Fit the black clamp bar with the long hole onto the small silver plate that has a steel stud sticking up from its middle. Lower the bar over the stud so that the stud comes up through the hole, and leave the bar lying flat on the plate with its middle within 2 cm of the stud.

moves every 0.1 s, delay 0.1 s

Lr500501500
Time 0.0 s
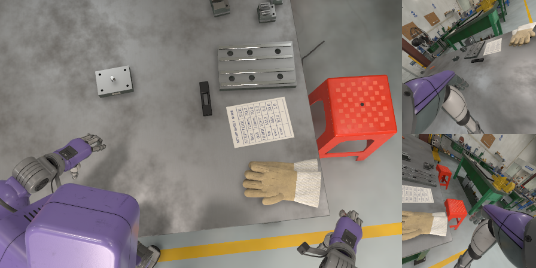C575 R584778257500600500563500578096t515488623i521606624m504606625r487607622e538766180 L414794308500600500438500422096t515512623i521394624m504394625r487393622e349745233

L507500505500502500500t500494501i500506501m500506500r500506500
L517501513500505500500t500489501i500511501m500512500r500512500
L529501523500508500500t500489501i500512501m500512500r500512500
L539501530500511500500t500488500i500512500m500512500r500512500
L543501533500513499500t500488500i500511500m500512500r500512500
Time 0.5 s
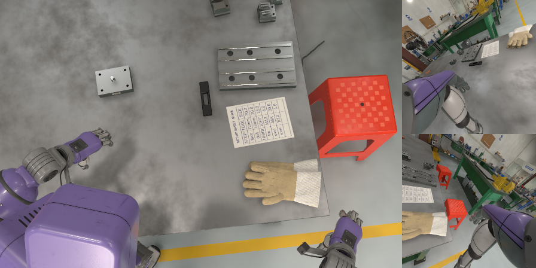C575 R584778257500600500563500578096t515488623i521606624m504606625r487607622e538766180 L425794316500600500430500429076t515499624i521409626m504408625r488408622e351749250

L544501533500513499500t500488500i500511500m500512500r500512500
L545501534501513499500t500494500i500502500m500502500r500505500
L546501535501513499500t501479498i500510499m500505499r500504500e529505557
L545501535501514499500t500497500i500503500m500503500e534507551
L545501534500513499500t500489498i500508499m500506499e539508544
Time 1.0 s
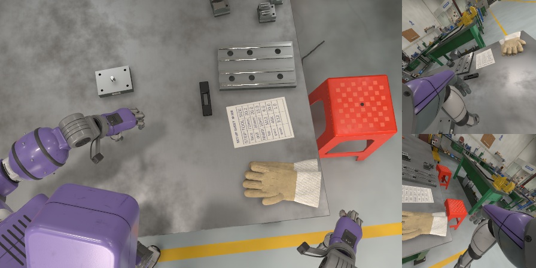C575 R584778257500600500563500578096t515488623i521606624m504606625r487607622e538766180 L448795333500600500415500447043t516479624i521422625m504419625r488419622e364752281

L545502533500513499500t499507500i500498500m500501500e544510539
L546500533501513498500
L547503534501514498500t500507501m500499501
L547501535501514498500
L546502534500513499500
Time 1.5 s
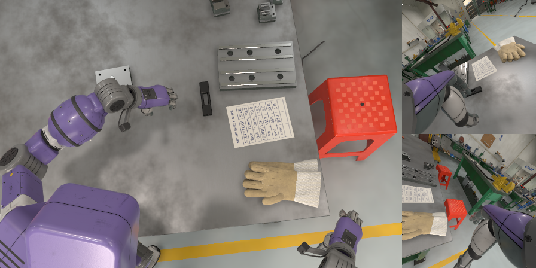C575 R584778257500600500563500578096t515488623i521606624m504606625r487607622e538766180 L468796349501600500406501466050t515485624i521421625m504420625r488420622e383755296

L547501534500513499500
L546501533501512499500
L547501534501512499500
L541501529501508499500
L533501522
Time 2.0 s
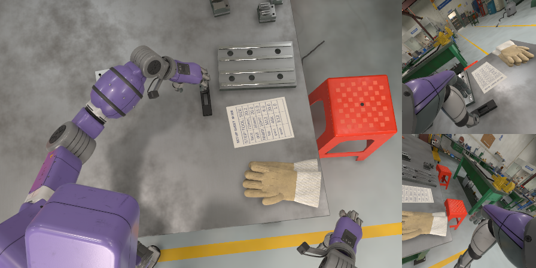C575 R584778257500600500563500578096t515488623i521606624m504606625r487607622e538766180 L493796367502600499401502489050t515486624i521421625m504420626r488420622e422748311

L520501513
L509501505
L502501501501500500500
hold
hold
R500504500 L500504499
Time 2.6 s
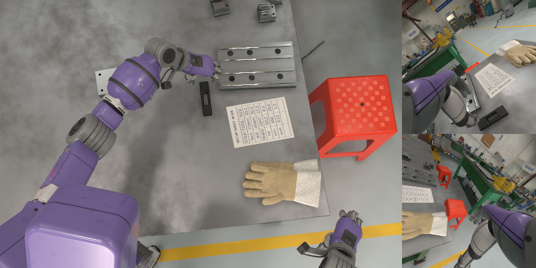C575 R584778257500600500563500578096t515488623i521606624m504606625r487607622e538766180 L499797371503600500401503489050t515486624i521421625m504420626r488420622e430743312

R499512499499500501500e503507497 L499513499499500500500e500515499
R499521499e506516495 L499522498499500501500e499529500
R499527499e507523495 L499530498e497539501
R500526501e505524495 L500527501e497536502
R500525500e505523496 L500525501e498532502
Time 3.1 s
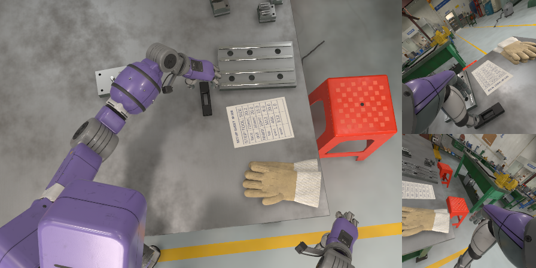C575 R583788256499600499563502578096t515488623i521606624m504606625r487607622e539774178 L498807370501600499401501489050t515486624i521421625m504420626r488420622e429757312

R500522500e505522497 L500521500e498530502
R500519500e505521498 L500518500e498528502
R501518500e505519498 L500517501e498526502
R500518500e505519498 L501518501e499525502
R500518501e505519498 L501518501e499525502
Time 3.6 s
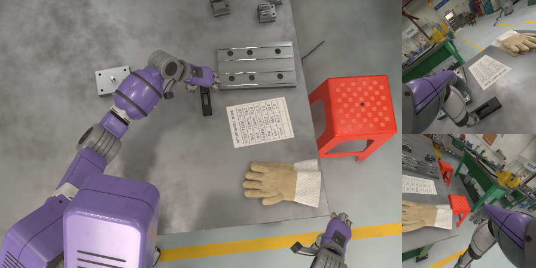C575 R583799256499600499563501578096t515488623i521606624m504606625r487607622e542785177 L498818370502600499401502489050t515486624i521421625m504420626r488420622e428771313

R500519501e505519498 L501518500e499525501
R501520501e505519497 L501519500e499525501
R501516500501500499500e506517496 L501516501501500499500e498524501
R500510500e507513497 L501509501e498520502
R500503500e505505498 L500502501
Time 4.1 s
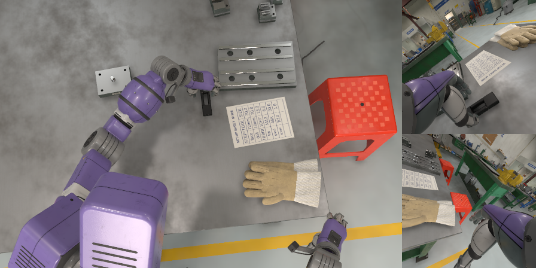C575 R583808257500600499563501578096t515488623i521606624m504606625r487607622e544792175 L498826371502600500401502489050t515486624i521421625m504420626r488420622e428782314

Re503500499
hold
hold
hold
L503508499
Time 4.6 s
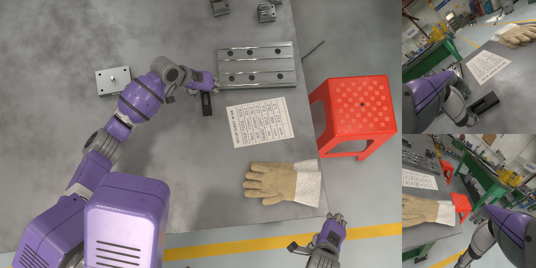C575 R584808257500600500563500578096t515488623i521606624m504606625r487607622e545793175 L499826371503600500401503489050t515486624i521421625m504420626r488420622e427784314

L506516499500501500500
L506523499
L505525499
L502521499
L501514500
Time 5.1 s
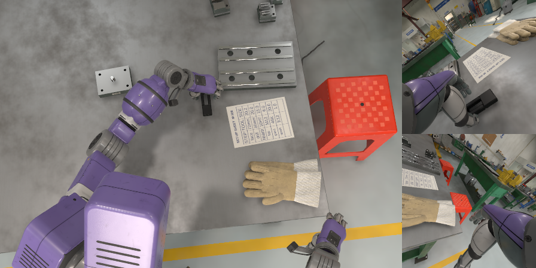C575 R584808257500600500563500578096t515488623i521606624m504606625r487607622e545793175 L501835370503600500401503490050t515486624i521421625m504420626r488420622e430785313

L500507500
hold
hold
hold
Lt500494500i500505500m500506500r500506500
Lt500488500i500511500m500512500r500511500
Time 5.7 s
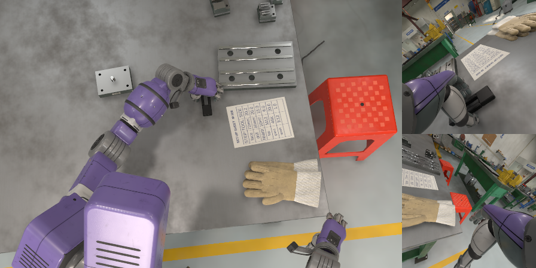C575 R584808257500600500563500578096t515488623i521606624m504606625r487607622e545793175 L501838370503600500401503490050t515485624i521421625m504421626r488420622e431785312

Lt500488500i500512500m500512500r500512500
Lt500489500i500511500m500511500r500511500
Lt500502500i500505500m500506500r500505500
Lt500492498i500504499m500503499r500502499
Lt502473491i499512496m500506496r500504499
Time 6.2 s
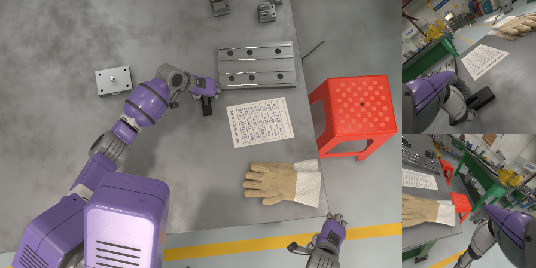C575 R584808256500600500563500578096t515488623i521606624m504606625r487607622e545793175 L501838370503600500401503490029t515477625i521433626m504434626r487434622e431785312

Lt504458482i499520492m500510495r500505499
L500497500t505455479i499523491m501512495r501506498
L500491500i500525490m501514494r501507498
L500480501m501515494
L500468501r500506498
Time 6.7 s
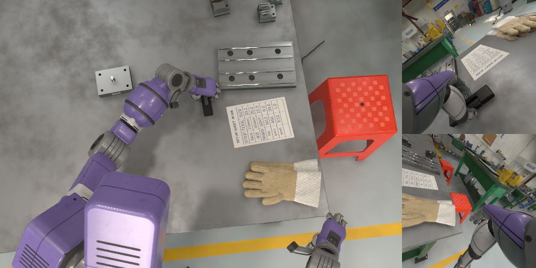C575 R584808257500600500563500578096t515488623i521606624m504606625r487607622e545793175 L501836370502600500401502490026t517474624i522434625m504434625r488435622e430785313

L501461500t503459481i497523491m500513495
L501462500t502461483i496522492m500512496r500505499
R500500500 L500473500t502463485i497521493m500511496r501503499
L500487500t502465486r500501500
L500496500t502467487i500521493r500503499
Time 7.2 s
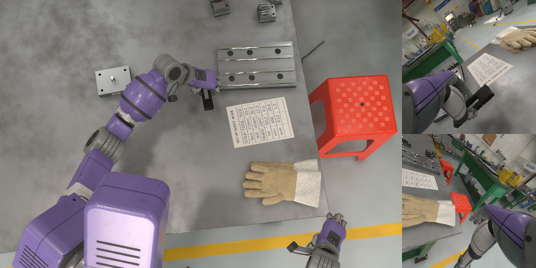C575 R584808257500600500563500578096t515488623i521606624m504606625r487607622e545793175 L501821370502600500401502490025t515473624i521432626m504435625r488438620e428782315

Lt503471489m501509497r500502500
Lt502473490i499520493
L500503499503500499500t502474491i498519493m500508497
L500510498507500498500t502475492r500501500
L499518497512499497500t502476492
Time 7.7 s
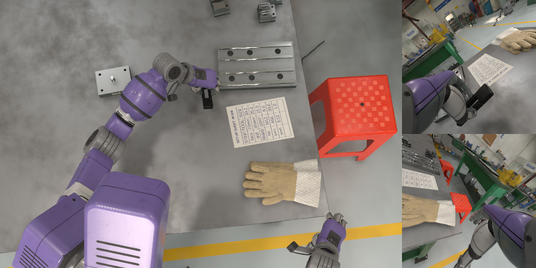C575 R584808257500600500563500578096t515488623i521606624m504606625r487607622e545793175 L501821370503600503401504490025t515473624i521432626m504435625r488440620e427784314

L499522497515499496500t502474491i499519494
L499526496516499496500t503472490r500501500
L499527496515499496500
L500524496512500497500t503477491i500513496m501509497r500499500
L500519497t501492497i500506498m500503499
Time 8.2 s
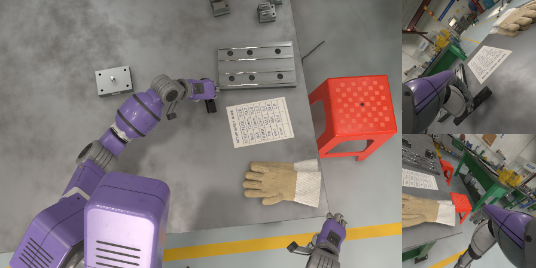C575 R584808257500600500563500578096t515488623i521606624m504606625r487607622e545793175 L501833370510596528401513490000t516454618i520445622m504442623r488442620e419795305

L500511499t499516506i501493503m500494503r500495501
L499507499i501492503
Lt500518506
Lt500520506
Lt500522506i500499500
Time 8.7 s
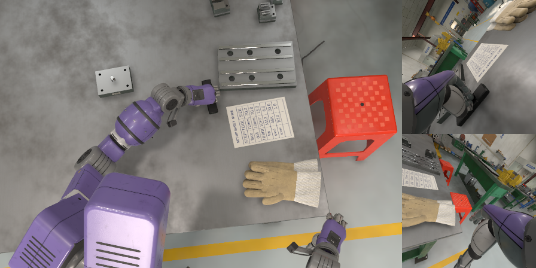C575 R584808256500600500563500578096t515488623i521606624m504606625r487607622e545793175 L501835369511594532402515491002t515455619i521438625m504438625r488437621e419795304

L500501501500500500500t501525506
Lt501526506
Lt500501501
Lt500492499i499498501
Lt500490499
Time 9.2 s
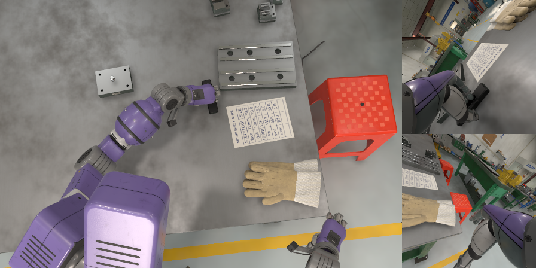C575 R584808257500600500563500578096t515488623i521606624m504606625r487607622e545793175 L502835370512594532402515491025t515477626i521438625m504437625r488437621e419795304

L500500500498499501500t500494499
L500500501492498502500
L500500503487496503500
L499501504485495503500i501499500
L499501504484495503500
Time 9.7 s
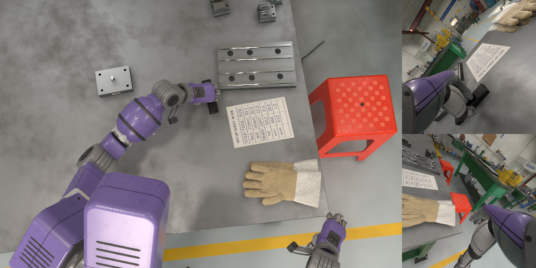C575 R584808257500600500563500578096t515488623i521606624m504606625r487607622e545793175 L501835370508598520402511486017t515469625i520437626m504437625r488437621e423792307

L499501503484495503500
L498500503487496503500
L495500500493498502500
L490500498
L485501497i500501500
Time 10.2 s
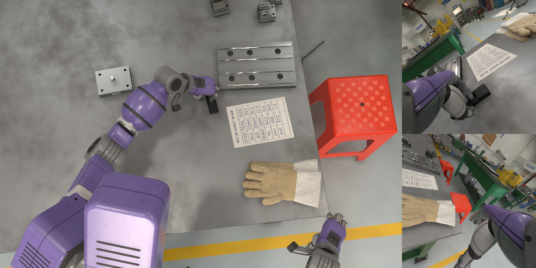C575 R584808257500600500563500578096t515488623i521606624m504606625r487607622e545793175 L500836370503600500402503479018t515469625i521436626m504437625r488437621e428788311

L484501497
L485501497
L489499497i500502499m500502499
L495494499
L500491500
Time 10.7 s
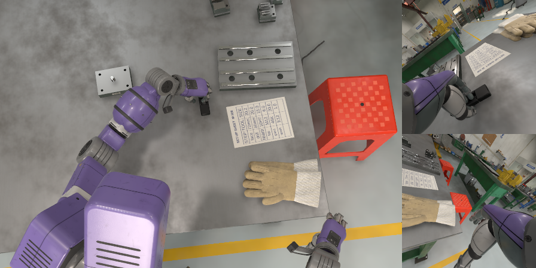C575 R584808257500600500563500578096t515488623i521606624m504606625r487607622e545793175 L493835368503600500402503479017t515469625i521438625m504437625r488437621e421790309

L502493501
Li500499501
Lm500500501
hold
Lt500504500i500496500m500495501r500496500
L503500501500501500500t500510500i500491500m500490500r500490500
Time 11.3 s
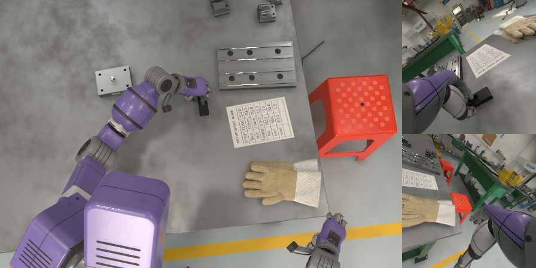C575 R584808257500600500563500578096t515488623i521606624m504606625r487607622e545793175 L493833369503600500402503479019t515470625i521436626m504437626r488436621e421790310

L505500503500503500500t500514500i500486500m500485500r500488500
L506500503500504500500t500512500i500488500m500488500r500488500
L506499503500504500500
L506500503500503500500
L505500504500503500500
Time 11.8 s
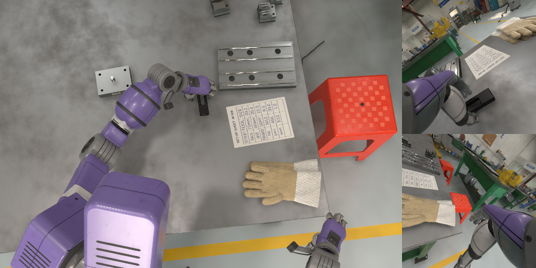C575 R584808257500600500563500578096t515488623i521606624m504606625r487607622e545793175 L496833370503600500401503484049t515485625i521421626m504421626r488421621e425787312

L504500503500503500500
L503502502
L501509500
L500513500
L500513500
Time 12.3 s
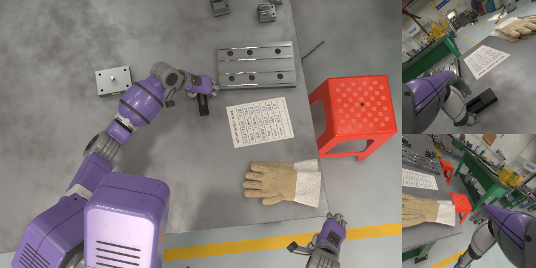C575 R584808257500600500563500578096t515488623i521606624m504606625r487607622e545793175 L497836371503600500401503487049t515485625i521421626m504421626r488421621e428786312

L500510500
hold
hold
Lt500496500i500503500m500503500r500501500
Lt500490500i500508500m500508500r500507500
Lt500486500i500513500m500513500r500512500
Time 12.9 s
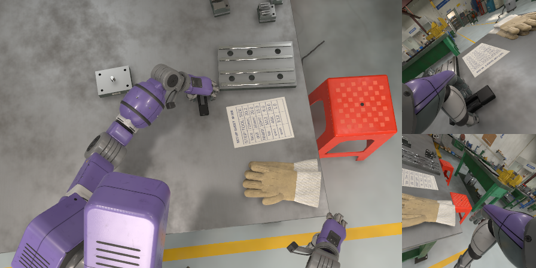C575 R584808257500600500563500578096t515488623i521606624m504606625r487607622e545793175 L497838371503600500401503487047t515484625i521423626m504423626r488421621e428787312

Lt500487499i500513499m500513499r500512500
Lt501491498i499506499m500504499r500509500
Lt502476492i499513496m500506497r500506500
Lt504460483i499521492m500510495r500505499
Lt505456479i499525490m500512495r500507498
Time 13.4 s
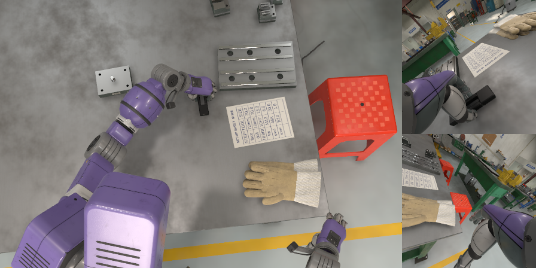C575 R584808257500600500563500578096t515488623i521606624m504606625r487607622e545793175 L497838371502600500401502487027t515475624i521433625m504433625r487434622e428787312

Lt505456479i499526490m501513495
Lr501507498
hold
Lt504459481i500525491
Lt503461482i500524491m500512496r501506498
Lt503463484i500523492m500511497
L500497500i500522492
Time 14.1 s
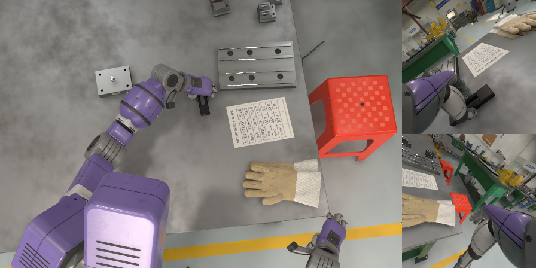C575 R584808257500600500563500578096t515488623i521606624m504606625r487607622e545793175 L497838371503600500401503487026t516474624i520433625m504433625r488434622e428787312

L500492500t502465485m501510496r500505498
L501480500t501466486i500521493
L501468500t500467487m501509496r500504499
L501460500i500520493
L500460501m500509497
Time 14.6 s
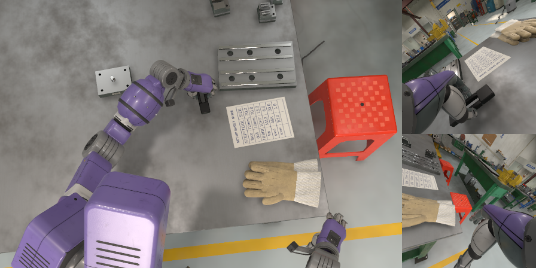C575 R584808257500600500563500578096t515488623i521606624m504606625r487607622e545793175 L497828371503600500401503487026t516474624i520433626m504433625r487434622e426785313

L500471501
hold
hold
L500499500
L499498500
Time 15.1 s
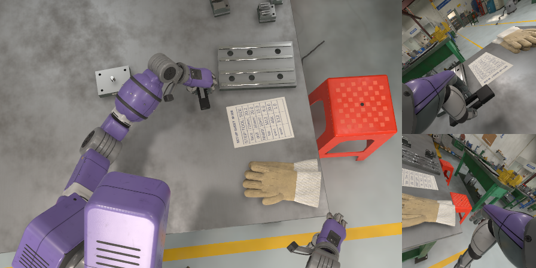C575 R584808257500600500563500578096t515488623i521606624m504606625r487607622e545793175 L497821371503600500401503487026t516474624i520433626m504433625r487434622e425783315

L491495501500497500500
L480493504501492499500
L467490507502487499500
L459489508502483498500t499467487r501505498
L455490508501482498500
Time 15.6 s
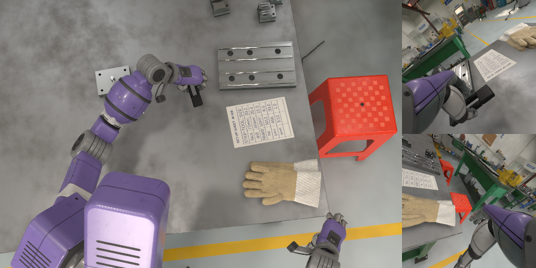C575 R584808257500600500563500578096t515488623i521606624m504606625r487607622e545793175 L486817373504600503405505470026t515474624i520433626m504433625r487434622e414786312

L454493508501481498500
L454496509502481498500
L453497509502482498500
L453498509502482498500
L453499509502481498500
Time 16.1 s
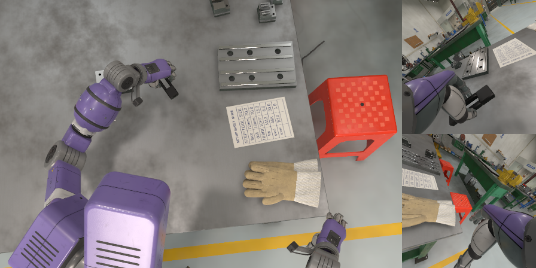C575 R584808257500600500563500578096t515488623i521606624m504606625r487607622e545793175 L464815378507600507418509444026t515474624i520433625m504433625r488433621e399789307

L453500508501481499500
L452499509501481499500e479504482
L452500509502481498500
L454503508502482498500
L453506509502481499500
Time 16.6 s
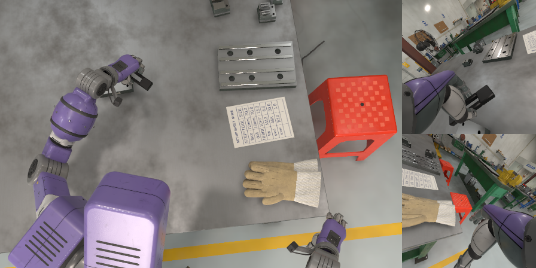C575 R584808257500600500563500578096t515488623i521606624m504606625r487607622e545793175 L437816383507599512444514418026t514474624i520433625m504433625r488433621e385791296

L455509509502481499500
L463512507501486499500
L472513505501493500500
L483509503500497500500
hold
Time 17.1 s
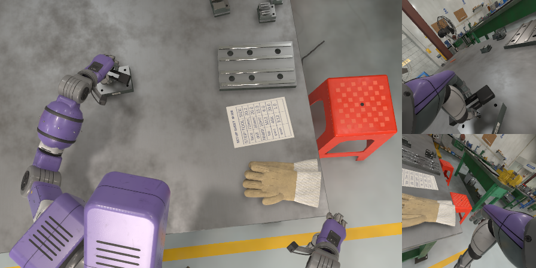C575 R584808257500600500563500578096t515488623i521606624m504606625r487607622e545793175 L421821387506599516462517409026t514474624i520433625m503433625r488433621e381793290

hold
hold
hold
L499501497
L498504495499500499500
L498505496
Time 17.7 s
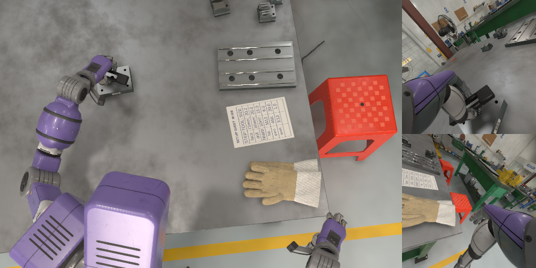C575 R584808257500600500563500578096t515488623i521606624m504606625r487607622e545793175 L419822386506599515463516409026t514474624i520433625m504433625r488433621e381793290

L500504499
L501504500
L500504500
L500503501
hold
